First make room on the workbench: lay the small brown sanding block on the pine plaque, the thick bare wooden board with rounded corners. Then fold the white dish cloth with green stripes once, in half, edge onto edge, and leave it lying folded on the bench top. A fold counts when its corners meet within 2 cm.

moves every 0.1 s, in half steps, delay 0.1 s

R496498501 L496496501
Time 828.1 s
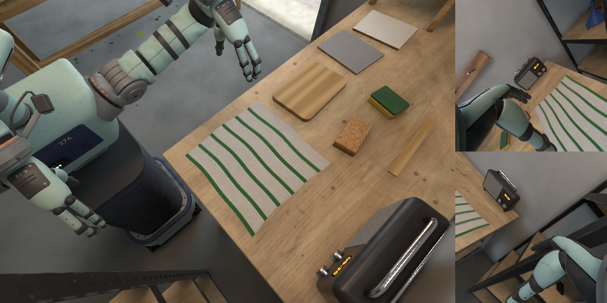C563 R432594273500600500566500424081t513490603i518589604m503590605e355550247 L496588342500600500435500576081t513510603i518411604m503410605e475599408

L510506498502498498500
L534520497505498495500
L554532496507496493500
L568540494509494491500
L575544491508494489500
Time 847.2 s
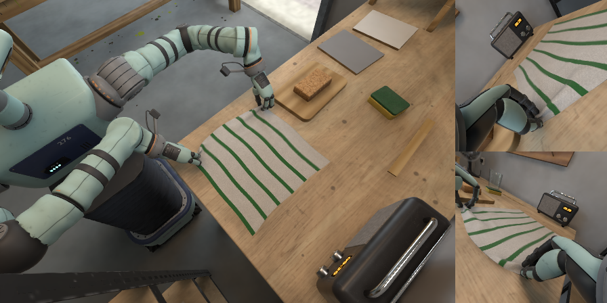C563 R464654322529591528583490446000t513532605i518543606m504545605e400600257 L515655366500600500437500577005t512473605i518454605m504457605e451637430

Rm500495500 Li500505500m500505500
Ri499499500m500495500
R496504503i499499500m500495500 Li500505499
Rt501510497i499496498m500499499 Lt501492498i499503499m500501499
Rt501518494i499490495m500496497 Lt501484495i499507497m500504498
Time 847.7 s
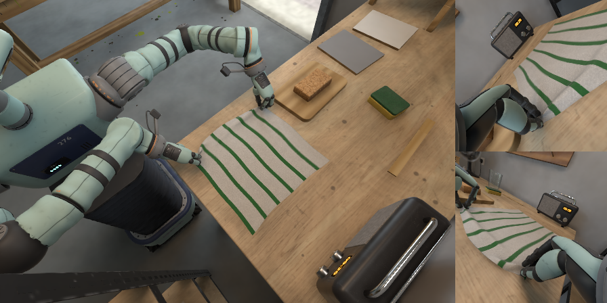C563 R464654322529591528583490446000t513532605i518544606m504542606e400600257 L515655366500600500437500577000t513473605i518459605m504462605e451637430

Rt503525490i499486494m500493496 Lt502477491i498512494m501506496
Ri499487494 Lt502477491i498513494m501507496
Rt503525490i499487494 Li498512494
hold
Lt502477491
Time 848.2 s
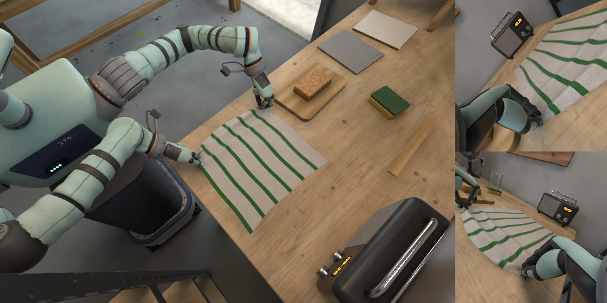C563 R464654322529591528583490446000t512533605i518541605m503541605e400600257 L515655366500600500437500577000t513471605i518460605m505461605e451637430

Rt503526490i498487494m501492497 Li498512494
hold
Lm500508496
Rm502491496
hold
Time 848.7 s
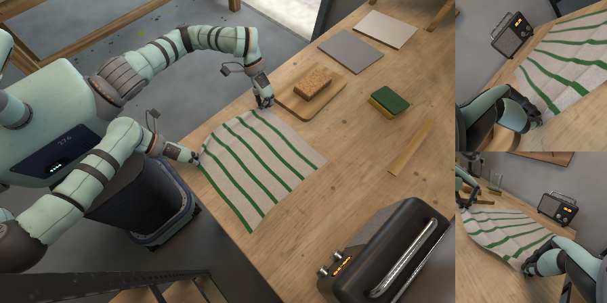C563 R464654322529591528583490446000t510539604i517537604m501542605e400600257 L515655366500600500437500577000t513471605i518460605m503462605e451637430

hold
hold
hold
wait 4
R498492500e498488502 L500488498
R498478500 L500474498
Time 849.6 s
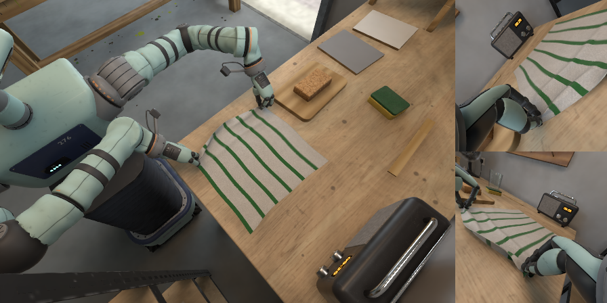C563 R464654322529591528583490446000t511540604i518538604m501542605e400600257 L515655366500600500437500577000t513470605i518460605m503463605e451637430

R498464498t504516493i499491495m503492496e495486497 L496458499m502505497
R496454499t503510496i499495497m503493497e495488495 L492450501
R498456498t503508497i500496498m502494497 L494452499
R498466500 L496462499
R498480500t503509497i500495498m501491496 L498480500
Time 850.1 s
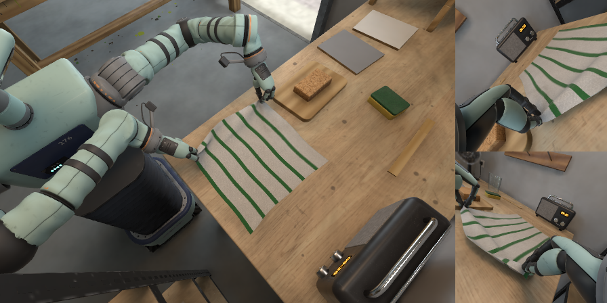C563 R464645322529592528583490446000t511540604i517539604m503544607e399595256 L515645365500600500437500577000t513469604i518460605m503463604e453631430

Rt503508497 L498492500
Rm502492496
hold
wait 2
R498498500
R498492500502500502500 L498492500
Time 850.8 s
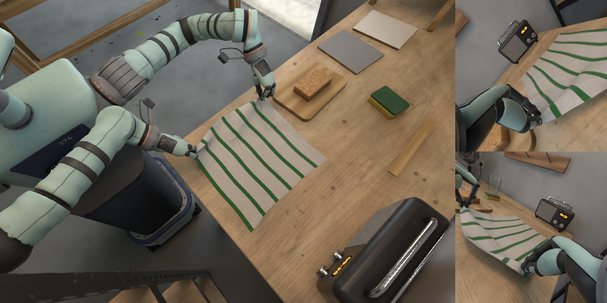C563 R464643322529592528583490446000t511540604i519538604m503545607e399593256 L515643365500600500437500577000t513469604i518460605m503463604e454629430

R498474498505502503500e496486501 L498472500505500503500
R498454498507502503500e492474499 L498454498509500507500
R498442498509502505500e486458498 L497442496509500507500
R500438498511502506500 L497436496511500508500
R500438498511502504500e484464500 L498436498511500508500
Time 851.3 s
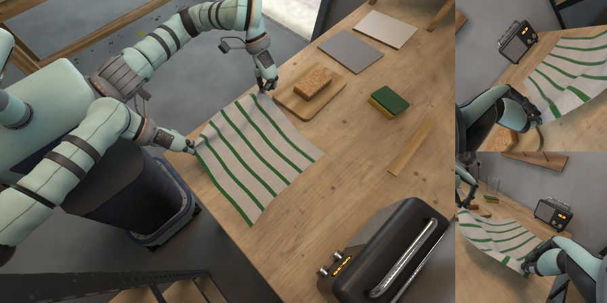C563 R464633322526591533583497444000t511540604i519538604m503545608e396587256 L515632365495600506437492577000t513469604i518460605m503463604e457621429

R498444498511502504500e488472502 L497444496509500507500
R498452498509502505500e494488499 L497454496509498505500
R498466500e498494502 L498466498507498505500
R498482500502500500500e500498502
L496494501
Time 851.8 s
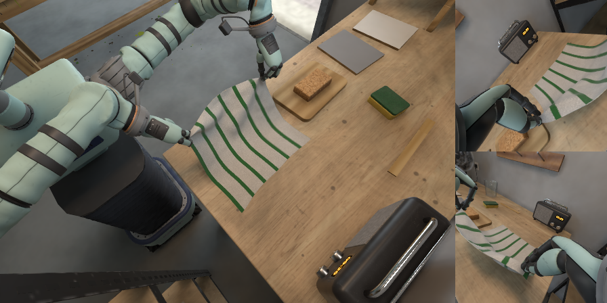C563 R465621322523589539582504443000t511540604i519538604m503545608e393581256 L515621364489598513437482576000t513469604i518460605m503463604e463609424

L496496501
hold
hold
R496498499502502500500
R499498496508506499500 L498496500497494507500
R504498489514510498500 L502496502494488513500
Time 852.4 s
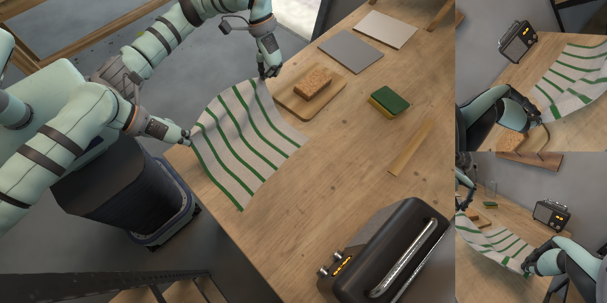C563 R465621321524588540581505442000t511540604i519538604m503545608e393581255 L515621365488598513437482575000t513469604i518460605m503463604e463608424

R509500482519514495500 L506498499493486517500
R513500480523518494500 L507498495491482520500
R515500479525520492500 L509498493493482521500
R517502479525522492500 L509500491493482519500
R519502479525522492500 L510502486495482519500
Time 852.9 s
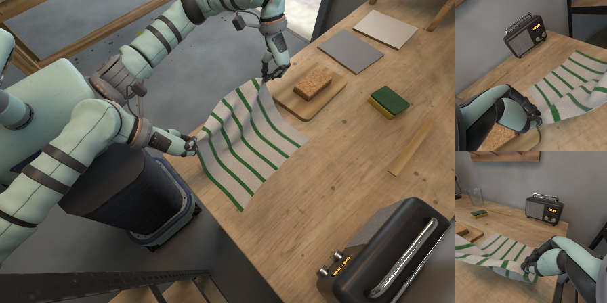C563 R469621317536577553572514432000t511540604i519538604m503545608e393587250 L517621363468595503430475566000t513469604i518460605m503463604e465605422

R521504479523522490500 L513502480495482519500
R527508480523524490500 L514506470496482517500
R534512483523526490500e511526504 L514510461498482516500
R538516484521524491500t502509497m501491496e512518510 L516512457496486517500
R540518486523522492500t503511496i498494498m501490495e512518512 L517516455496490515500
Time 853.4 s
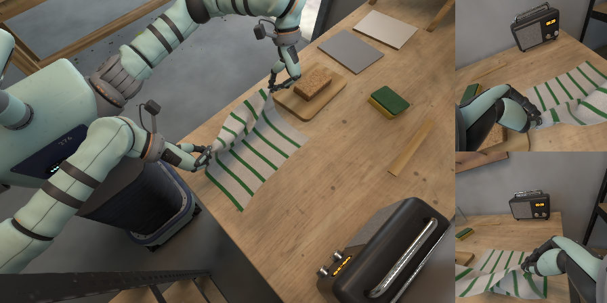C563 R479624311554561558556525421000t511540604i519538604m503545608e394594247 L521623355452587493425463555000t513469604i518460605m503463604e469600416

R544528483525522492500t503513495i498493497e515520516 L515526451496492513500
R544534483525520494500t503515494i498491496m501489494e512522514 L513534452498494510500
R535532489522516497500t504517493i498490495m502488494e513518516 L510530460497496507500
R525524492514512498500t505519491i498488494e508510515 L506522471497498505500
R512510496506506497500t505520491m503487493e505506509 L500510486
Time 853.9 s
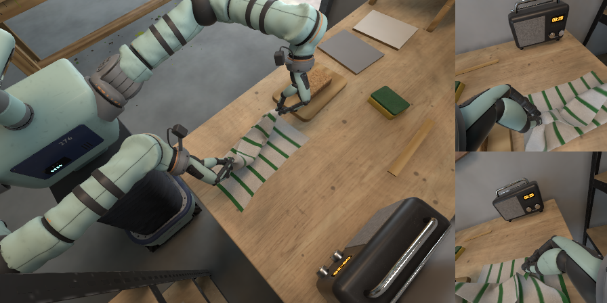C563 R491632307567545559543541420000t511541604i517538604m503545608e397599250 L526632342443581488427456552000t513469604i518460605m503463604e475595406

R500500498t503517493i498490495m500487494e503502504
Rt503510496i498494497m500489495
Rt504508497i499496498
Rt504509497
hold
Ri499495498
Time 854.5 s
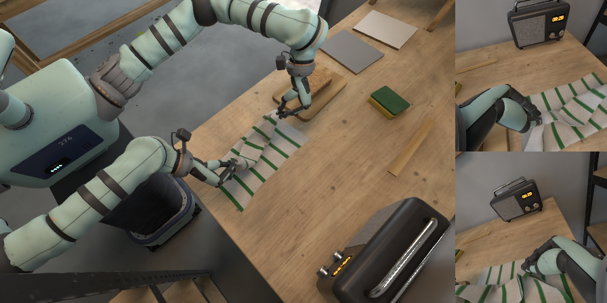C563 R492633307568544558542542419000t510541604i518538604m501544608e398599251 L526633341443581487427456552000t513469604i518460605m503463604e476595405

hold
hold
R491498491501498504500 L505498503506504499500
R485498482501498508500 L513500506514508498500
R484500476500496510500 L519500505520512497500
R486504472498496512500 L521502505524516496500
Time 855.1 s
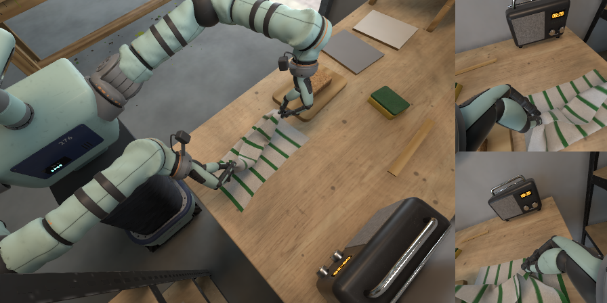C563 R491633305567545559542543420000t510541604i518538604m501544608e397599249 L528633342443582493428454552000t513469604i518460605m503463604e477594402

R488504472498496512500 L521506505524518496500
R490506473500496512500 L521508503524518496500
R494508475500496514500 L520508499524518496500
R498508476500496514500 L517510495522518497500
R501510478500494512500 L517512493522518497500
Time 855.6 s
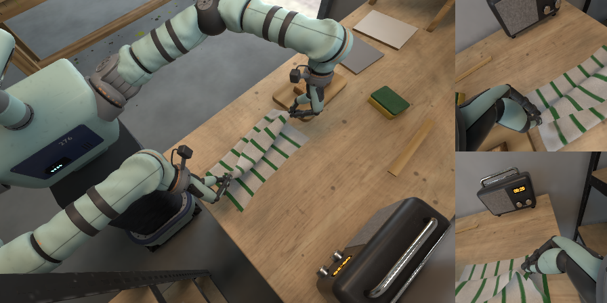C563 R488636298558554561539547421000t510541604i518538604m501544608e394598245 L535636343446581520436444552000t513469604i518459605m503463604e482590387

R503512477500494512500 L517512491522518497500
R503510481500496510500 L511510490518514497500
R502506490 L505508493512510498500
R497500496500500502500 L500502498506506499500
R496498501
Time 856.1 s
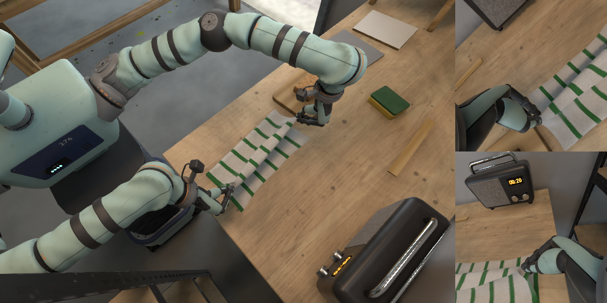C563 R490640292550559564538551423000t510541604i518538604m501544608e394600245 L540640342451577541442436551000t513468604i518459605m503463604e485591373

hold
hold
hold
hold
R497496496498502502500 L500496498502502498500
R499498494498504502500 L503498495
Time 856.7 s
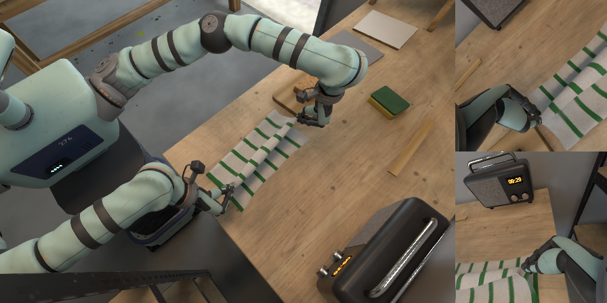C563 R490640292550559564537552423000t510541604i518538604m501544608e394600245 L540640342452576543443436551000t513468604i518459605m503463604e485591373

R501498494498504502500 L505498495502502498500
R501498494498504502500 L503498495504502497500
R499498496498502502500 L500498498502502498500
hold
R496496501
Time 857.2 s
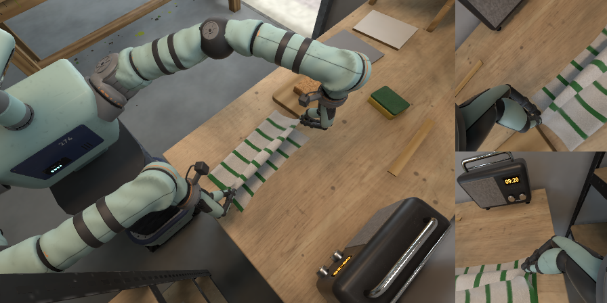C563 R491640291550561561534551421000t510541604i518538604m501544608e395599247 L542640341454577545443436551000t513468604i518459605m503463604e485592369

hold
hold
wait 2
L494496503
hold
L494496501
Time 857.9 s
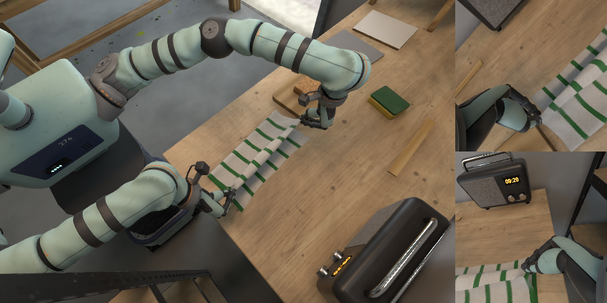C563 R491640291550561561534551421000t510541604i518538604m501544608e395599247 L542640341454577545443436551000t513468604i518459605m503463604e485591369

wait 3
Rt503504498i500498499m503495496 Lt501485494i498509496m501501499
Rt503490501i501513502m501506498 Lt500499498i499495500m500489501
Rt503478501i501520502m501518499 Lt500513500i500482500m500477501
Rt502474501i500523502m501518498 Lt500517501i500480501m500479501
Rt502477500i500518500m502515498 Lt499517501i500482500m501483500
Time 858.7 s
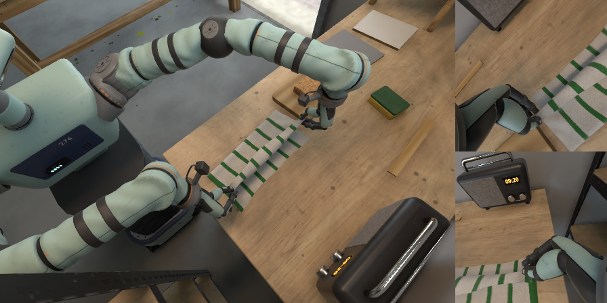C563 R491640291550561561534551421009t512530605i519550607m502554607e395599247 L542640341454577545443436551011t513473604i518449605m503449605e485591369

Rt500489499i499510498m501506498 Lt500509501i500491500m501491500
Rt500496500m501502500 Lt500503500i500497499
hold
Rt500501500
Rt500501500
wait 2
Re502514500
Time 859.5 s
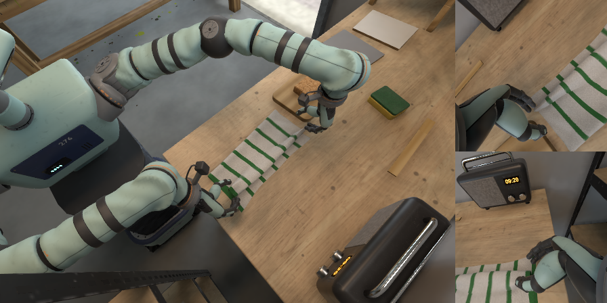C563 R491640291550561561534551421036t513515605i518563605m504564605e395599247 L542640341454577545443436551036t513485605i517436605m504436605e485591369

Re506536497
Re508552499
Re508560501
R496498503498498498500t500496500i500504501m500504500e509550507
R497502507488490500500t500490500i500509501m500509500e508514511
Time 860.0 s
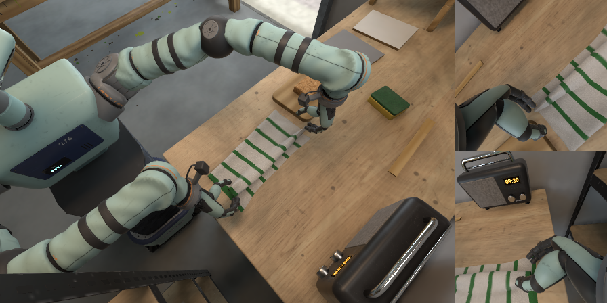C563 R491640290550562561534551421036t513515605i518563605m504564605e396608246 L542640341454577545443436551036t513485605i517436605m504436605e485591369

R500502510478484499500t500490500i500509500m500510500
R500504510473482498500
R500504510473480498500
R500506510476480500500
R500504510476480500500
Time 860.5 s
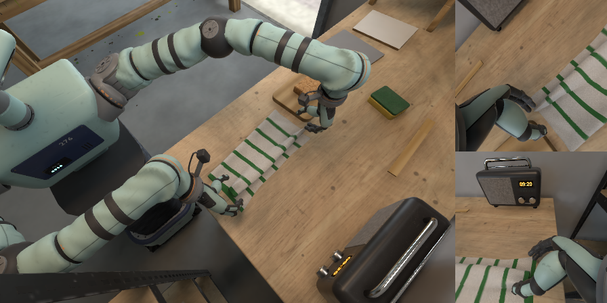C563 R491642293542573555546535418055t513506605i518573605m504574605e398608249 L542640341454577545443436551036t513485605i517436605m504436605e485591369

R500504510474480500500
R498504510474480500500
R498506510476480500500
R500506510476480500500
R499506508476482500500
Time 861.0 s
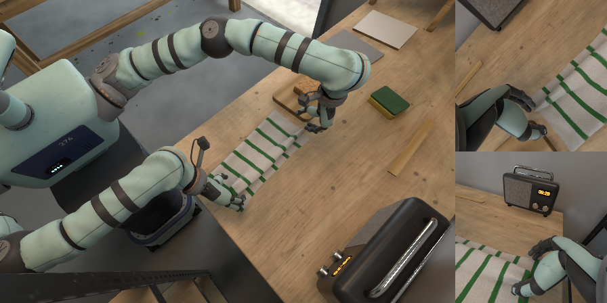C563 R491645295532585543561516423056t513505605i518573605m504574605e400604253 L542640341454577545443436551036t513485605i517436605m504436605e485591369

R497508509474482500500
R497508507474480500500
R499510504478482499500
R497520505486488498500e505520507
R497526505492494499500e505532503
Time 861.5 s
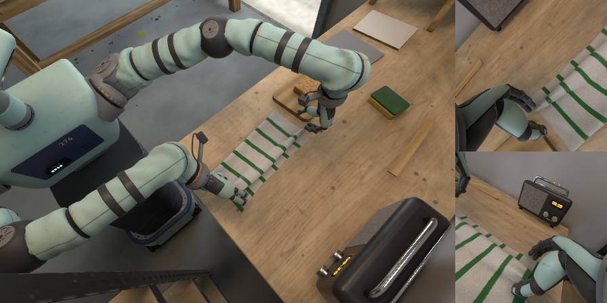C563 R492649296526593526575498433056t513505605i518573605m504574605e401602257 L542640341454577545443436551036t513485605i517436605m504436605e485591369

R496524503e505524505
R498516500e503512506
R496506499e500504502
hold
Rm499500500
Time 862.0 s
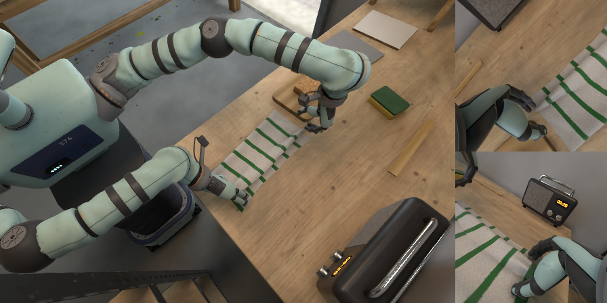C563 R492654297525594524576496435056t513505605i518573605m504574605e402606258 L542640341454577545443436551036t513485605i517436605m504436605e485591369

R498500500m499499500 L496496501
R500500500t499496500i500504500m499503500
R502502498t498491500i500507500m499508500
R501502496t499490499i500507500m499509500
R503502495t498491499m499509500
R504502497t498492499m499508500
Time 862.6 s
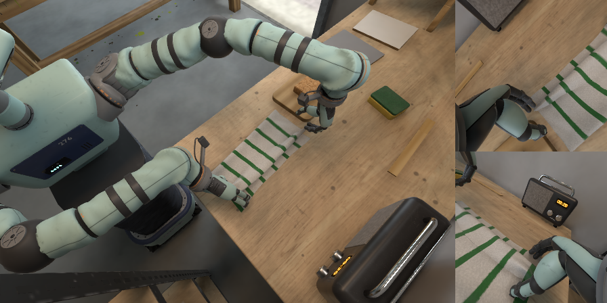C563 R492654296525594524576496436065t513501605i518579605m503578605e402606258 L541640341454577545442436551036t513485605i517436605m504436605e485591369

Rt498495499
Rm499507500
R498502498t499498499
Rt500505501i500496500m500499500
Rt500511502i500492501m500495500
Rt500512502
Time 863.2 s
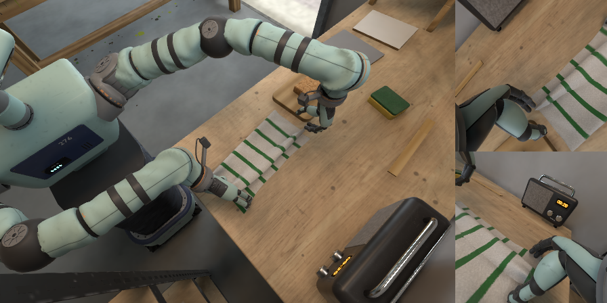C563 R493654296525594524576496435071t513496604i518579605m503580605e402606258 L541640341454577545442436551036t513485605i517436605m504436605e485591369

Rt500508501i500497500
Ri500499500
hold
Rt499502500i500501500
Rt499501500
Ri500502500
Rt499500500
Re502524500
Re502536498 Lt500497500i500501500m500502500
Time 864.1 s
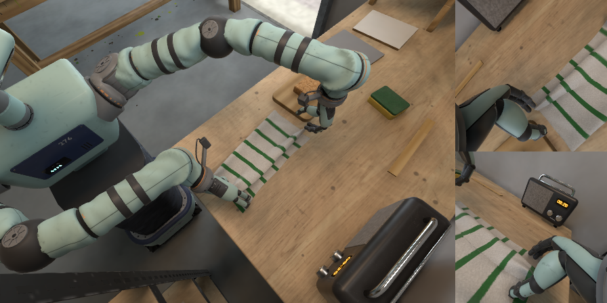C563 R493654296525594524576496435063t514501605i518575606m504576605e402606258 L541640341454577545443436551036t513485605i517436605m504436605e485591369

R498490502500498500500t499507500i500496500m500498500 L485498510497500496500m500501500
R496474503498496500500t499514500i500491500m500495500e501480506 L471500523493500493500t500491498i500505499m500503499
R493460505492492501500t500520499i499488499m500493499 L464500530486502486500t500499500i500503500m500502500
R487458510488486504500t500518498i500488499m500492500 L466500527479502481500t500494499i500503500m500502500
R482470513489486506500t499495499i500501499m500498500 L471500521479502481500t500503501i500500501
